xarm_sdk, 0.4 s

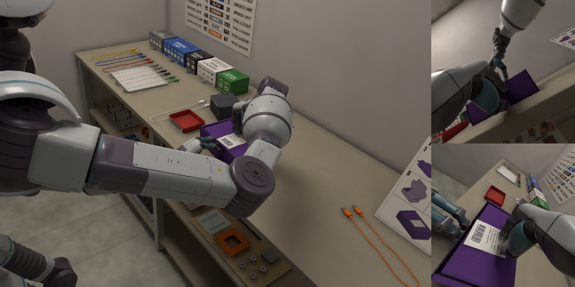R 801 -12 945, 1 -1 -100, 11 99 -1, 21, tips 19 36 153, 29 77 155, 5 78 154. L 670 -20 889, 87 -7 -49, -49 4 -87, 23, tips 22 -36 153, 30 -79 154, 6 -80 154. Base. Camera 11 -875 1697, 50 65 -57, 81 -58 6
right.set_servo_cartesian([801.2, -11.9, 944.6, -179.5, 0.6, 173.8])
right.set_gripper_position(148)
right.move_thumb(19.4, 36.2, 153.3)
right.move_index(29.3, 76.9, 154.6)
right.move_middle(5.2, 77.8, 154.3)
left.set_servo_cartesian([669.8, -19.9, 888.8, -119.6, -0.2, -94.7])
left.set_gripper_position(167)
left.move_thumb(21.6, -35.7, 153.5)
left.move_index(30.2, -79.2, 154.5)
left.move_middle(5.6, -79.9, 154.2)
base.move(0.0, 0.0, 0.0)

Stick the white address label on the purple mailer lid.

right.set_servo_cartesian([779.8, -12.9, 938.6, -179.4, 0.3, 173.8])
right.set_gripper_position(151)
right.move_thumb(21.6, 37.1, 153.3)
right.move_index(29.5, 79.7, 155.0)
right.move_middle(5.2, 78.2, 154.3)
left.set_servo_cartesian([671.7, -20.4, 887.2, -119.8, -0.2, -94.6])
left.set_gripper_position(177)
left.move_thumb(21.4, -35.3, 153.0)
left.move_index(30.4, -81.5, 155.2)
left.move_middle(5.6, -80.4, 154.3)
base.move(-0.1, -0.1, 0.0)
